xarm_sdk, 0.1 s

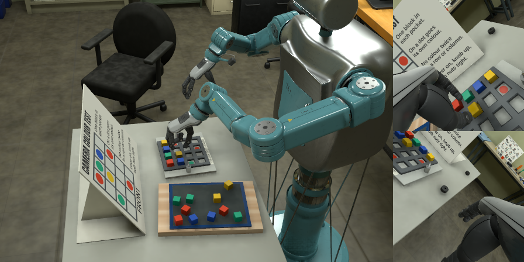R 353 -323 78, -11 0 -99, 99 0 -11, 96, tips 15 -12 123, 21 106 124, 4 106 125. L 520 -41 66, 0 0 -100, -100 7 0, 14, tips 15 -27 124, 15 -69 125, 7 -44 66. Base. Camera 837 1112 1024, -25 -76 -60, -95 30 2
right.set_servo_cartesian([353.0, -322.6, 77.8, -173.8, -0.1, 90.1])
right.set_gripper_position(850)
right.move_thumb(15.0, -12.0, 123.1)
right.move_index(21.2, 105.7, 124.2)
right.move_middle(4.0, 106.3, 125.3)
left.set_servo_cartesian([520.4, -41.2, 66.1, 179.9, -0.2, -93.8])
left.set_gripper_position(128)
left.move_thumb(15.3, -27.0, 123.9)
left.move_index(15.2, -69.4, 125.1)
left.move_middle(6.7, -43.6, 66.4)
base.move(0.0, 0.0, 0.0)

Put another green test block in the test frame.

right.set_servo_cartesian([352.7, -322.5, 77.4, -173.8, -0.1, 90.1])
right.move_index(21.2, 105.6, 124.3)
left.set_servo_cartesian([523.3, -20.2, 84.1, 179.9, -0.2, -87.3])
left.set_gripper_position(134)
left.move_thumb(15.7, -25.6, 123.9)
left.move_index(15.5, -68.8, 125.1)
left.move_middle(5.8, -43.6, 72.4)
base.move(0.0, 0.2, 0.0)
